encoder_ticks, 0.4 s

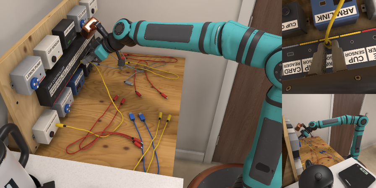R joints 48 0 105 41 33 -54, 616 -500 156, 74 -29 -61, 36 93 0, 11. Camera 555 428 738, -13 -75 -65, -98 18 -1
2597,2043,3238,2516,2428,1437,11

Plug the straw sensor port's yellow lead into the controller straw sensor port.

2595,2046,3235,2514,2426,1440,0
